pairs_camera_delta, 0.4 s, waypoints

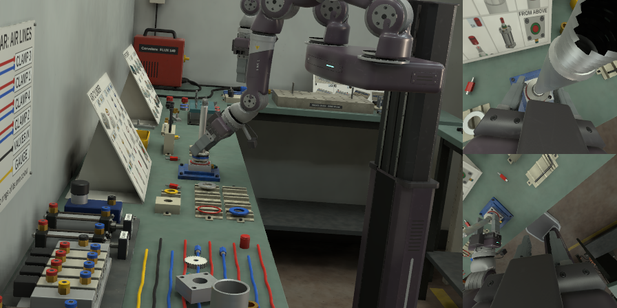R 41 -234 2234, -9 97 22, 44 -16 88, 40. L -89 -17 2094, -68 59 43, 41 -17 90, 61. Base. Camera 543, 9 -97 -22

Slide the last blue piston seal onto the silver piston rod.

R: position x=+0 y=+0 z=+0 | L: position x=+52 y=-9 z=-56 rotation rx=+0.1 ry=-1.5 rz=-0.4 | base forward=+0 left=+0 turn_left=+0.0
